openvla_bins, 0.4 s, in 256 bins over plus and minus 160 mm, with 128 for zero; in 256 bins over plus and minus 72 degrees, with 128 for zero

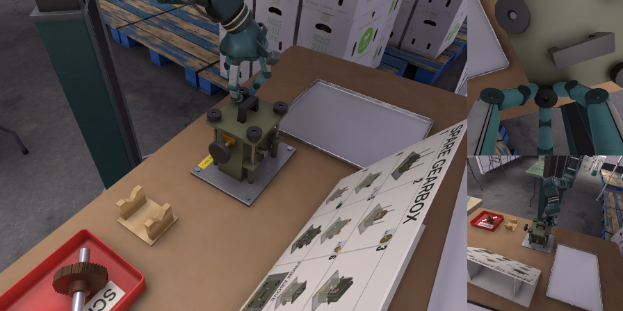R 20 -148 732, 0 71 71, -99 7 -8, 22, tips 0 -19 151, 18 10 151, -16 9 151. Base. Camera 571, 1 -71 -70

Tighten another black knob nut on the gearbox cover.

128 128 129 128 143 143 13 128 134 123 121 123 120 135 125 120 128 128 128
